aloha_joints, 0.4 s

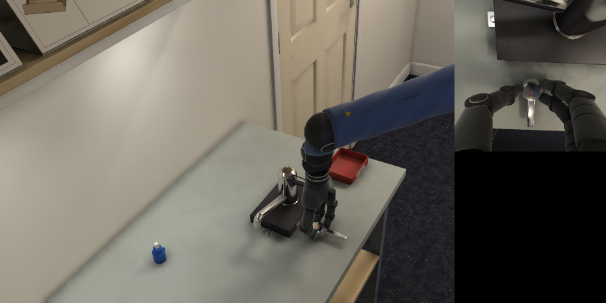R joints 129 26 -126 109 -63 27 -132, 730 -120 884, 0 0 -100, 50 -87 0, 32, tips 0 -27 177, 15 28 178, -15 28 178. Torso joints 480. Camera -96 406 1896, 75 -27 -60, -41 -91 -10
[2.244, 0.454, -2.199, 1.899, -1.103, 0.469, -2.303, 0.21, 0.000, -0.027, 0.177, 0.015, 0.028, 0.178, -0.015, 0.028, 0.178, 0.480]

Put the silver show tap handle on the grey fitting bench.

[2.260, 0.455, -2.193, 1.893, -1.114, 0.490, -2.310, 0.40, 0.000, -0.045, 0.177, 0.015, 0.044, 0.178, -0.015, 0.045, 0.178, 0.480]
